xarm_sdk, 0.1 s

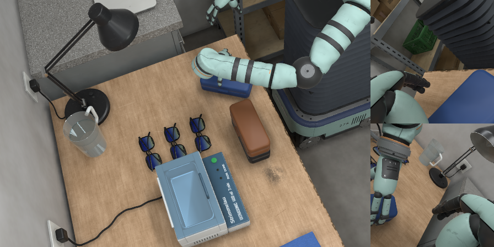R 465 44 225, 0 0 -100, 100 0 0, 81, tips 13 -10 103, 18 89 104, 3 89 105. L 520 153 94, 0 -1 -100, 59 81 0, 81, tips 13 17 100, 18 -95 101, 3 -96 102. Camera 728 1006 1359, -1 -49 -87, -94 30 -16
right.set_servo_cartesian([464.6, 44.2, 225.3, -179.9, 0.1, 90.0])
right.set_gripper_position(850)
right.move_thumb(12.6, -10.2, 103.3)
right.move_index(17.8, 89.0, 104.3)
right.move_middle(3.4, 89.5, 105.3)
left.set_servo_cartesian([519.6, 152.9, 94.0, -179.8, 0.3, 144.1])
left.set_gripper_position(850)
left.move_thumb(12.7, 16.6, 99.9)
left.move_index(18.1, -95.4, 101.4)
left.move_middle(3.2, -96.0, 101.9)

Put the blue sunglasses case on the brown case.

right.set_servo_cartesian([464.9, 44.0, 225.2, -179.9, 0.1, 90.0])
left.set_servo_cartesian([519.7, 153.1, 89.9, -179.8, 0.3, 144.2])
left.move_thumb(12.8, 16.8, 99.8)
left.move_index(18.1, -95.6, 101.3)
left.move_middle(3.3, -96.1, 102.0)
